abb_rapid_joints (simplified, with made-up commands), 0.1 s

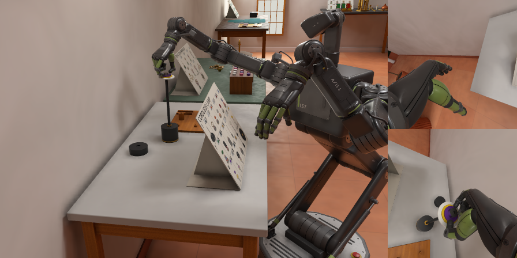R joints 124 68 -91 73 100 -86 -9, 496 -461 299, -1 0 -100, 96 27 -1, 21, tips 17 22 106, 17 72 108, 7 43 73, -10 40 63, -21 39 56. L joints 87 30 -36 89 51 -114 33, 549 215 296, 0 0 -100, -100 0 0, 96, tips 15 12 123, 21 -106 124, 4 -106 125, -13 -107 122, -28 -104 102. Torso joints 284. Base. Camera 1267 873 708, -52 -76 -40, -82 57 -3
T_ROB_R: MoveAbsJ [124.0,68.3,-91.4,72.9,99.8,-86.4,-8.7], v10, fine, tool0;
T_ROB_R: g_MoveTo 20.7;
T_ROB_R: Set_thumb [16.9,22.1,106.4];
T_ROB_R: Set_index [16.7,72.2,108.0];
T_ROB_R: Set_middle [6.7,43.4,72.7];
T_ROB_R: Set_ring [-9.6,40.2,63.4];
T_ROB_R: Set_little [-21.4,39.0,56.4];
T_ROB_L: MoveAbsJ [86.8,29.9,-36.1,88.7,51.3,-114.5,33.3], v10, fine, tool0;
T_ROB_L: g_MoveTo 96.0;
T_ROB_L: Set_thumb [15.0,12.0,123.1];
T_ROB_L: Set_index [21.1,-105.6,124.2];
T_ROB_L: Set_middle [4.0,-106.2,125.3];
T_ROB_L: Set_ring [-12.6,-106.9,121.5];
T_ROB_L: Set_little [-28.1,-104.4,102.2];
Set_torso [284.2];
Set_base [0.0,0.0,0.0];

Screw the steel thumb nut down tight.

T_ROB_R: MoveAbsJ [121.4,62.4,-90.5,56.5,114.0,-94.1,-40.6], v800, fine, tool0;
T_ROB_R: g_MoveTo 21.0;
T_ROB_R: Set_index [16.8,71.8,108.2];
T_ROB_R: Set_middle [5.7,43.8,73.6];
T_ROB_R: Set_ring [-9.7,40.1,65.1];
T_ROB_R: Set_little [-21.4,39.0,58.4];
T_ROB_L: MoveAbsJ [87.0,29.9,-36.1,88.5,51.3,-114.6,33.2], v10, fine, tool0;
Set_torso [283.1];
Set_base [-0.1,-0.1,0.0];
